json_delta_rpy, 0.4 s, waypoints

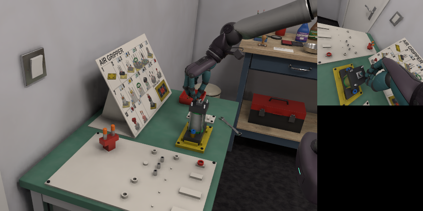R 512 -64 151, 0 0 -100, 78 62 0, 1, tips 14 38 124, 24 53 125, 6 54 125, -10 40 63, -21 39 57. Base. Camera 344 881 588, 27 -85 -46, -94 -33 6

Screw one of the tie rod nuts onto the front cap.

{"arm": {"position": {"x": -0.6, "y": 0.9, "z": 0.5}, "rotation": {"roll": -0.2, "pitch": -0.5, "yaw": -28.9}, "grip": 0.00, "thumb": {"thumb_x": 1.2, "thumb_y": 8.1, "thumb_z": -2.5}, "index": {"index_x": -1.4, "index_y": -4.7, "index_z": -1.7}, "middle": {"middle_x": -0.1, "middle_y": -2.1, "middle_z": -0.8}, "ring": {"ring_x": 0.0, "ring_y": 0.1, "ring_z": -4.7}, "little": {"little_x": 1.1, "little_y": 1.2, "little_z": -2.4}}}
